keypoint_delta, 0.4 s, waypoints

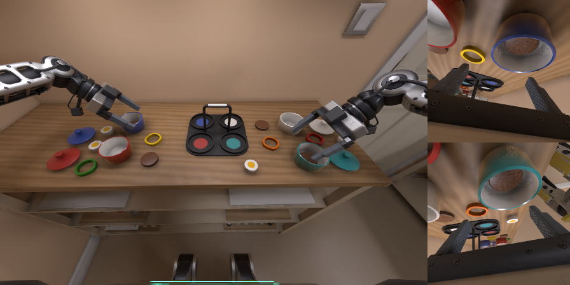R 279 322 292, -62 78 -7, 12 0 -99, 106. L -292 322 419, 61 78 11, -19 1 98, 104. Base. Head 0 48. Camera 1276, 0 74 67, 100 0 0

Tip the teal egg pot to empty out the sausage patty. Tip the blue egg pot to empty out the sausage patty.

R553525482454450490453451499 L447524517544451514546453505 B500500500 E500500
